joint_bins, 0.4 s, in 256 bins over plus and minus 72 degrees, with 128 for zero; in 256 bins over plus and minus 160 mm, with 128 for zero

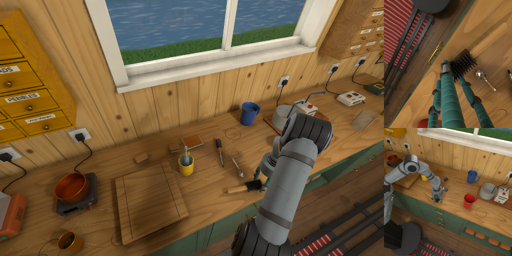R joints -55 52 52 102 -8 29 131, 533 148 38, 1 -1 -100, -71 70 -1, 58. Torso joints 862. Base. Camera 7 214 838, 58 39 -71, 56 -83 0

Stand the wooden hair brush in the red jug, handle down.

128 128 103 132 118 139 124 37 128 128 128 128
